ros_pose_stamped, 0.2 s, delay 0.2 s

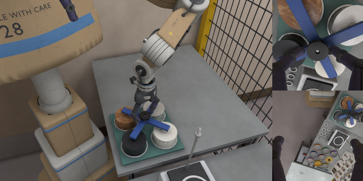R 282 -35 573, 0 0 -100, 0 100 0, 126, tips 0 -74 146, 0 74 147. L 271 242 114, 0 -1 -100, 0 100 -1, 49, tips 0 33 146, 0 -32 146. Base. Camera 660 -111 740, -57 45 -69, 63 78 -1
right_pose: {position: {x: 0.2818, y: -0.0350, z: 0.5727}, orientation: {x: 0.000, y: -1.000, z: 0.001, w: 0.001}}
right_gripper: {position: 0.1261}
right_thumb: {thumb_x: 0.0000, thumb_y: -0.0744, thumb_z: 0.1461}
right_index: {index_x: 0.0000, index_y: 0.0736, index_z: 0.1467}
left_pose: {position: {x: 0.2706, y: 0.2417, z: 0.1135}, orientation: {x: -0.002, y: -1.000, z: 0.003, w: 0.001}}
left_gripper: {position: 0.0493}
left_thumb: {thumb_x: 0.0000, thumb_y: 0.0334, thumb_z: 0.1457}
left_index: {index_x: 0.0000, index_y: -0.0325, index_z: 0.1464}
base: {forward: 0.0000, left: 0.0000, turn_left: 0.000}

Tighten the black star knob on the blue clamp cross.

right_pose: {position: {x: 0.2819, y: -0.0354, z: 0.5726}, orientation: {x: 0.000, y: -1.000, z: 0.001, w: 0.000}}
left_pose: {position: {x: 0.2706, y: 0.2419, z: 0.1130}, orientation: {x: 0.388, y: -0.922, z: 0.001, w: 0.003}}
left_gripper: {position: 0.0497}
left_thumb: {thumb_x: 0.0000, thumb_y: 0.0331, thumb_z: 0.1458}
left_index: {index_x: 0.0000, index_y: -0.0323, index_z: 0.1464}
